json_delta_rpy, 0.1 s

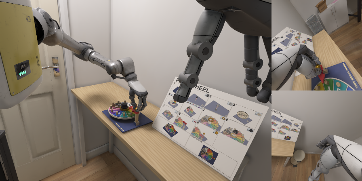R 514 -333 438, 0 0 -100, 100 0 0, 104, tips 9 -10 133, 25 112 135, 7 113 135, -11 113 131. L 506 230 108, 0 -1 -100, -63 78 0, 11, tips 16 -37 134, 26 -64 135, 6 -65 135, -11 -47 60. Base. Camera 359 -525 519, 17 91 -38, 99 -16 5

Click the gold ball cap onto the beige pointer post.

{"left": {"position": {"x": -0.1, "y": -0.9, "z": -0.8}, "grip": 0.00, "thumb": {"thumb_x": -1.1, "thumb_y": 2.4, "thumb_z": 0.2}}}
